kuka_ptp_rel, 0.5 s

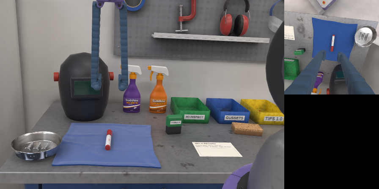R joints 16 22 116 -17 28 43, 662 -240 223, 19 -20 -96, 71 70 0, 56. Torso joints 285. Camera 30 349 435, 61 -74 -28, -76 -65 5

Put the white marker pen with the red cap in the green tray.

PTP_REL {A1 0.08, A2 -0.12, A3 0.03, A4 0.06, A5 0.06, A6 -0.15}
SET_torso({t1 -44.1})
